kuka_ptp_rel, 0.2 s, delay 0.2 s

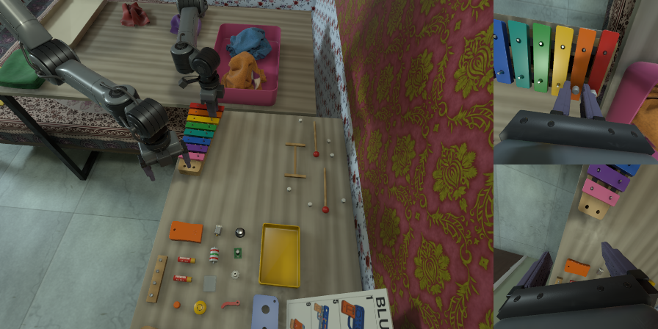R joints 28 -15 -26 66 0 -97 29, 533 32 945, 0 0 -100, 0 100 0, 94. L joints -17 11 -21 112 65 -95 15, 292 244 860, 0 0 -100, -84 54 -1, 22. Torso joints 568. Base. Camera 1015 58 1618, -50 22 -84, 41 91 0

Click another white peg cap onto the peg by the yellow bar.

R: PTP_REL {A1 0.04, A2 -0.06, A3 -0.01, A4 -0.07, A5 0.02, A6 0.03, A7 0.02}
L: PTP_REL {A1 0.42, A2 2.94, A3 -1.88, A4 1.87, A5 0.10, A6 -2.26, A7 2.68}
